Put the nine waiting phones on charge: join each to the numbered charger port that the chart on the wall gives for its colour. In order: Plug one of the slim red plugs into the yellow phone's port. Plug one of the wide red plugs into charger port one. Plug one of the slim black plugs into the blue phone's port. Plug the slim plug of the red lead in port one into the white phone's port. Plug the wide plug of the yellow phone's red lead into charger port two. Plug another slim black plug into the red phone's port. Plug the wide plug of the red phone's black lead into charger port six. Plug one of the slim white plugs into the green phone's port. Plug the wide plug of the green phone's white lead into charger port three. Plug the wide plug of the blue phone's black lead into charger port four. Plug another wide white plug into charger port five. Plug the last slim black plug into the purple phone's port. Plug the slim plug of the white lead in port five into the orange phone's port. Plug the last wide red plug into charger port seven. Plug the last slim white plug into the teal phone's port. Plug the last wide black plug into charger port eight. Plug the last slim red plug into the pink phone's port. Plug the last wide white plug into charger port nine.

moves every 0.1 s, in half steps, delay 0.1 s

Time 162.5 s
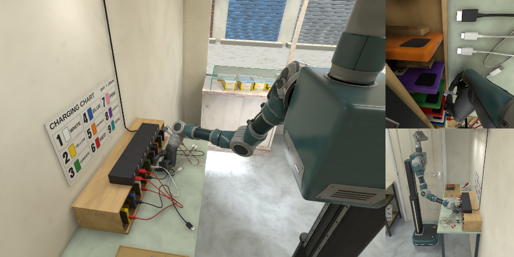C533 R460670431433514428519598501002t517535606i518558608m507545563r490543556l479541551e555620418

hold
hold
hold
R490496497t503519489i504482488m500500499
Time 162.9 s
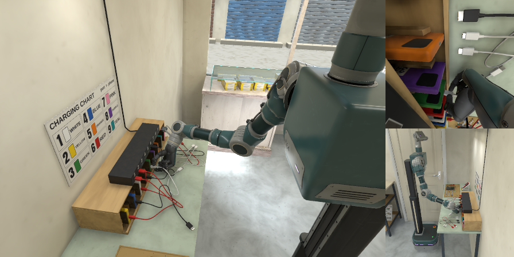C533 R459670431432514428519598501002t517535606i518558608m507545563r490543556l479541551e554620418

R486496498t503520488i504481487
R486496498t504520488
R486494498
hold
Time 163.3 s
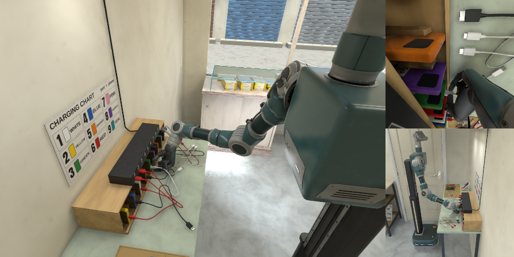C533 R459671431433514428520598501001t515535606i519558609m507545562r490543556l479541551e553620418

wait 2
R495496497t503510495i502489494
R502496496t500500501i500499500
R506496495t500499500i500501500
R509494493t499498500i499502500
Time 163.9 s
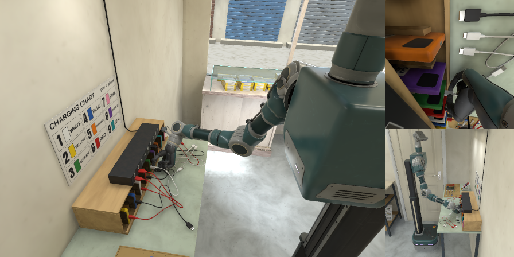C533 R459670431432514428519598502001t516535606i520558609m507545562r490543556l479541551e554620418

R515492490t500497501i500502500
R520490490t500497500i500502500
R522494493t500499500
R519498495i499501499
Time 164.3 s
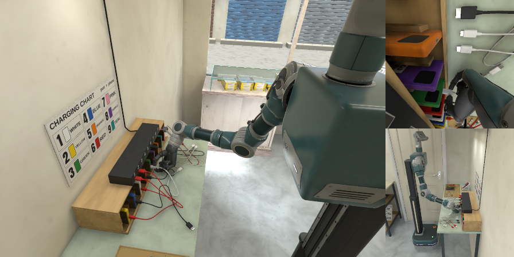C533 R461669430432514428519598502006t515532606i519562609m507545562r490543556l479541551e557621417

Ri499500499
Rt501500500m500499504r500498502l500499502
Rt502500500m500498507r500499504l500499503
Rm500498507r500499503
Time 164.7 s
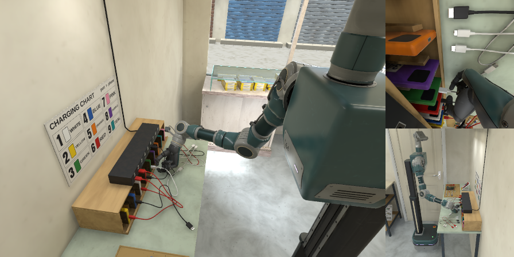C533 R463669430432514428519598502006t516532606i518562608m507544563r490542557l479541552e559621417

R503498498t501503500i500497499m499500508r500499508l501498507
Rt501505500i501494500
Rt500504500
Ri501495500
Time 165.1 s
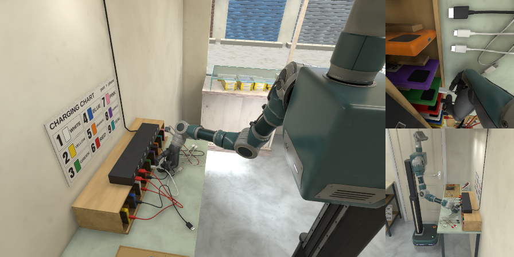C533 R463669430432514428519598502002t518535606i518560608m506543573r490540565l479539559e560622417

Ri501494499
Rt500501500i500494499
Rt500502500i500495499
Rt500503500i500495499
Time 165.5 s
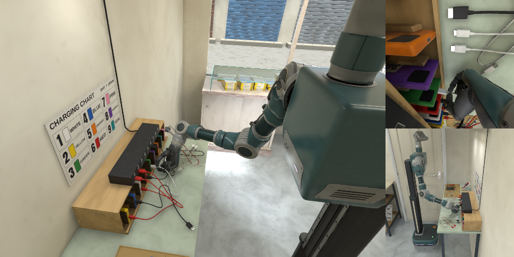C533 R463669430432514428519598501000t517537606i519554608m506543574r490540566l479539560e560622417

Rt500504500i501495499
R499498498t500505500i500497499
R496498498t500505499i500499499
R496496501t501502498i501497498
R495496504t501506495i502492495m500500498r500500498l500501498
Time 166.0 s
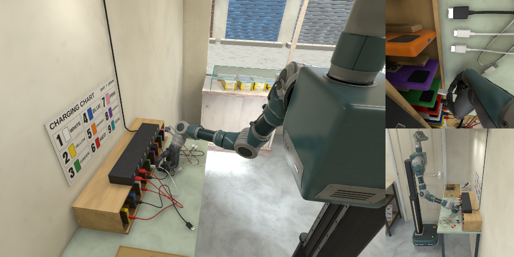C533 R463670430432514428519598501000t517540608i519553609m506543574r490540566l479539560e559621417

R492494503t502510494i503488493m500500497r500500497l500500497
R487494503t502511493i502488492m500500497r500500497l501500497
R486494501i502489494m500500497r500500497l501500497
Rm500500497r500500497
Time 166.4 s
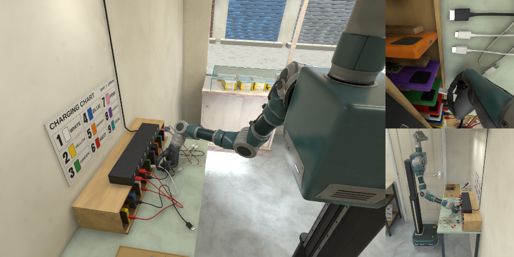C533 R463669430433514428519598501000t517541606i519552607m506544571r490540564l479539557e558621418

Rt502510494m500500497r500500497l500500498
Rm500500497r500500497l500500498
Rm500500497l500500498
Rm500500497r500501497l500501498
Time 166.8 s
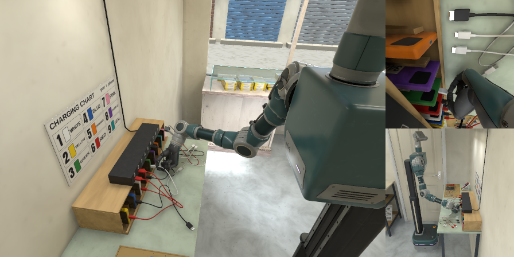C533 R463669431432514428519598501000t517541606i519552607m506544567r491540560l479539554e558621418

Rr500500498
R494494499t502506496i502494496m500500501r500500501l500500501
R502494499t501497499i500504499m500498504r500500504l500499504
R503496498t501491500i499510500m500500509r500500504l500499503
R502496499t500490501i497510500m500500506r499501505l500500505
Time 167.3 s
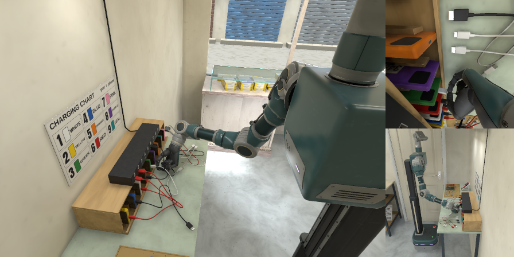C533 R463669431432514428519598501000t517540605i521553607m506543567r491540560l479539554e559621418

R504498502i498508501m500501505
R508498507t500498501i498504501r500500503
R510498515i499500500
R511496524
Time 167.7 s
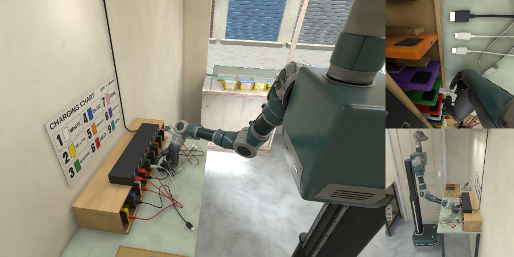C533 R463669431432514428519598501008t518531606i518564608m506543574r490541565l479539559e559621418

R514492534r500500501
R518486539i500499500
R525474541
R531466536
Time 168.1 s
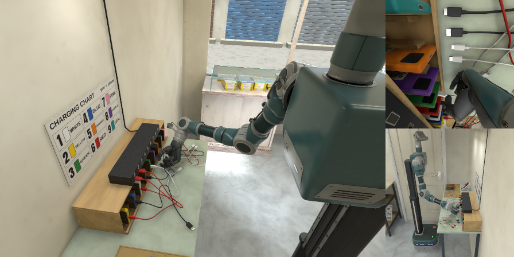C533 R466668438432514428519598502007t518531607i518563608m506543574r490540566l479539559e559619421

R537466527510494500500
R540472515522486495500
R536480510536478494500
R529488508548472496500
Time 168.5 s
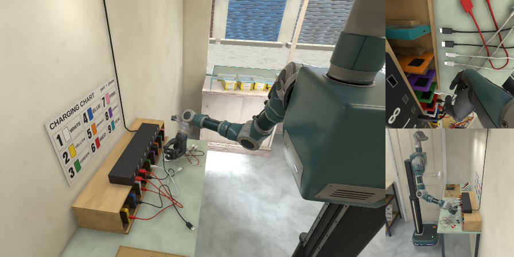C533 R473662444436520426520598509007t518531607i518563608m506543574r490540566l479539559e565617426

R523494507554468498500
R522496505556468499500
R521498504555468502500
R520498502557468504500
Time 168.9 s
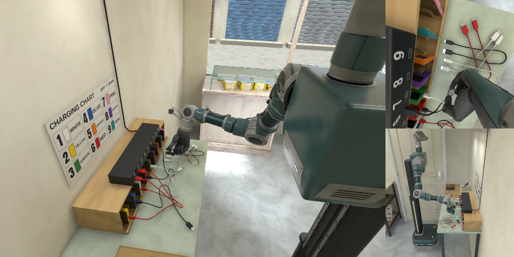C533 R478662446452548427516587547007t518531607i518563608m506543575r490540566l479539559e572615430

R518502501556466507500
R516504500554466511500
R514506499554466513500
R514506499554468516500
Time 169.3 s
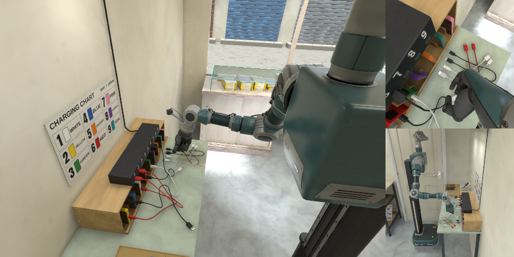C533 R482663448465573441498562578007t518531607i518563608m506543575r490540566l479539559e580612432

R514506499553468519500
R514508499551468523500
R513512497551468526500
R515518496548468528500
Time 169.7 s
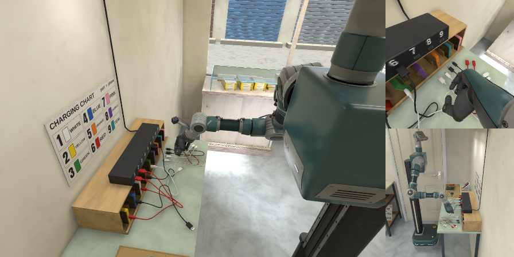C533 R485665449466587464472528592007t518531607i518563608m506543575r490540566l479539559e591611431

R512520496546468530500
R510520497543470532500
R508518497538472529500
R505520496530478525500
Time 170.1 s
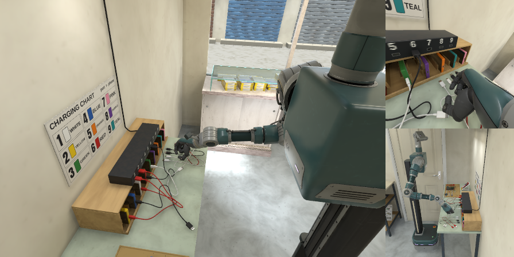C533 R486669450454587484449490586007t518531607i518563608m506543575r490540566l479539559e602613423

R500522497519486518500
R498522494511492511500
R496514495505496506500
hold
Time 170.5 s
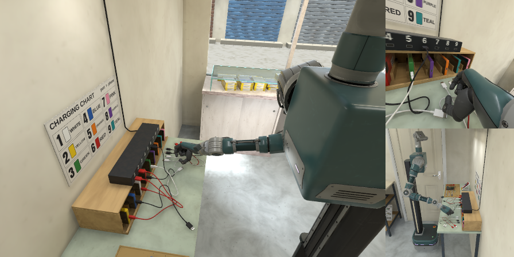C533 R486673449445583491442470576007t518531607i518563608m506543575r490540566l479539559e604617415

hold
hold
hold
R491510495
R484522492502500499500
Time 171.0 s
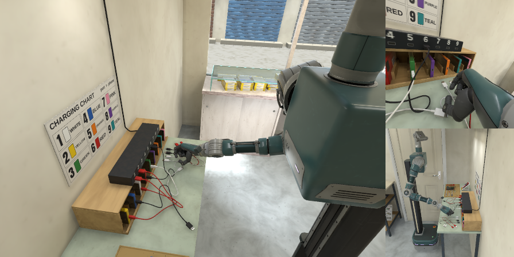C533 R486674449444582491442469575007t518531607i518563608m506543575r490540566l479539559e603617414

R484526492
R491520495
R498512497
R502508496
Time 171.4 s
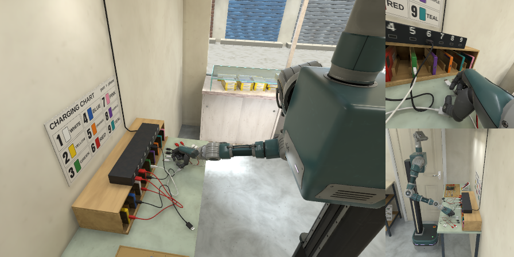C533 R483678448444583491442469575007t518531607i518563608m506543575r490540566l479539559e599620411

R507506492500496500500
R510506484500492500500t499499500
R520506474500484500500
R528504465500478500500t498497501
